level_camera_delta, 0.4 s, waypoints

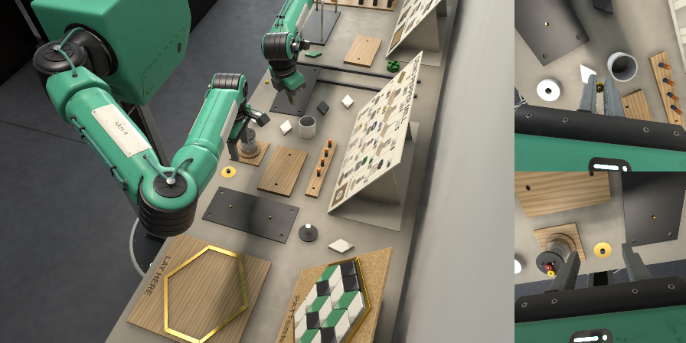R -129 842 791, 0 100 -1, -37 -1 -93, 59. L 30 847 984, 17 98 11, 55 0 -84, 11. Base. Camera 975, -7 77 64, 100 10 0

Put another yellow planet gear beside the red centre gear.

R496500496501500500500 L496498496500500499489 B441419500
